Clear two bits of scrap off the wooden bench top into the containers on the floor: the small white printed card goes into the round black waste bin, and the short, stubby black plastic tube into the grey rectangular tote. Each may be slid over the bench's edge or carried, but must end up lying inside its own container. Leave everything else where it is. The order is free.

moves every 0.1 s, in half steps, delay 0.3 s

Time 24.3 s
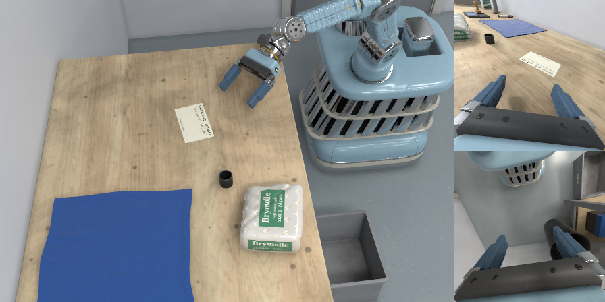C549 R517772681500600500507500400094e573745729 L491763520437539433429505570094e596749601

L486506489498498503500
L492510494
L501506498
L506504502
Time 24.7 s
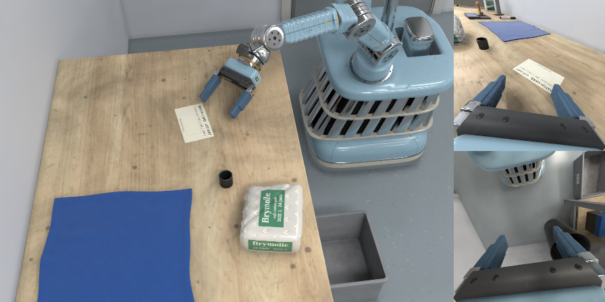C549 R517772681500600500507500400094e574745729 L480764512440538430425505566094e581759596

L512502504
L514502505
L514502505
L516502505
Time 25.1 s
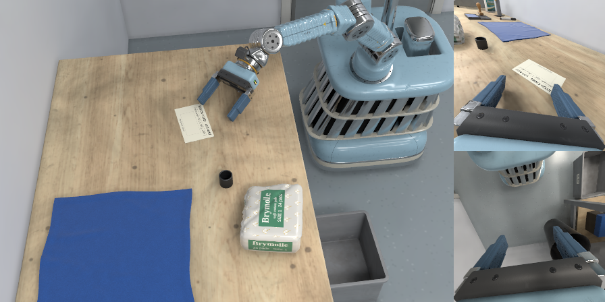C549 R517772681500600500507500400094e574745729 L479765511440537429425504566094e581759596

L516500505
L518500506
L515502506
L514502505
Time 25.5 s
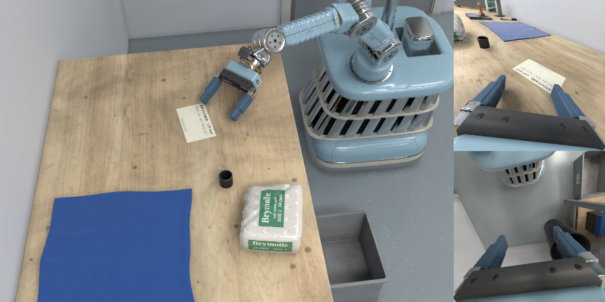C549 R517772681500600500507500400094e573745729 L481766512440536429425503566094e584757597

L515500506
L518500506
L517500507
L515502506
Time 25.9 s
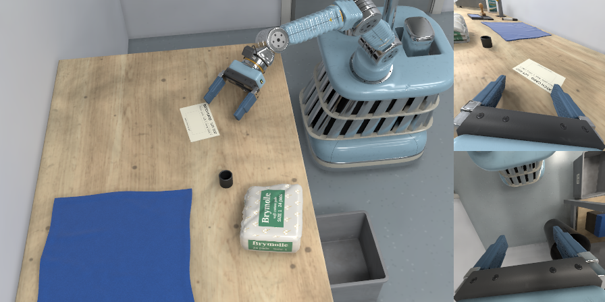C549 R517772681500600500507500400094e573745729 L483766513440536429424503565094e586756597

hold
hold
hold
L509502504
